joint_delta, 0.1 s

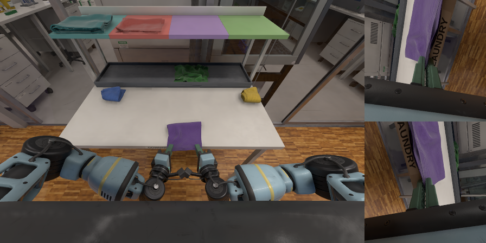R joints 73 32 -108 118 -32 -81 16, 444 -69 809, 92 21 -34, 34 0 94, 4. L joints 83 25 -119 116 -27 -87 25, 444 51 810, 92 -22 -33, -34 0 -94, 5. Torso joints 439. Base. Head 0 52. Camera 171 0 1344, 62 0 -78, 0 -100 0

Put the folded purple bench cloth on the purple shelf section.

R498499499498498500501496 L497500499498500501501501 E500500
